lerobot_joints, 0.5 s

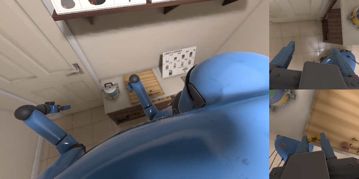R joints 1 1 107 0 -96 -19, 480 -224 172, 20 0 -98, 29 -95 6, 32. L joints 22 14 107 20 -103 -43, 549 323 278, 38 -20 -90, -48 -88 0, 94. Torso joints 806. Base. Camera 88 -33 935, 43 -24 -87, -49 -87 0
{"right_j1.pos": 1.5, "right_j2.pos": 0.6, "right_j3.pos": 107.4, "right_j4.pos": 0.4, "right_j5.pos": -96.3, "right_j6.pos": -18.9, "right_grip.pos": 34, "left_j1.pos": 21.7, "left_j2.pos": 13.8, "left_j3.pos": 107.4, "left_j4.pos": 19.8, "left_j5.pos": -103.4, "left_j6.pos": -42.6, "left_grip.pos": 100, "t1.pos": 806.0, "forward.pos": 0.0, "left.pos": 0.0, "turn_left.pos": 0.0}

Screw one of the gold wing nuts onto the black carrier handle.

{"right_j1.pos": -6.4, "right_j2.pos": 17.0, "right_j3.pos": 95.4, "right_j4.pos": 0.0, "right_j5.pos": -104.1, "right_j6.pos": -19.6, "right_grip.pos": 0, "left_j1.pos": 21.7, "left_j2.pos": 13.9, "left_j3.pos": 107.3, "left_j4.pos": 19.8, "left_j5.pos": -103.4, "left_j6.pos": -42.6, "left_grip.pos": 100, "t1.pos": 806.0, "forward.pos": 0.1, "left.pos": -0.2, "turn_left.pos": 0.0}
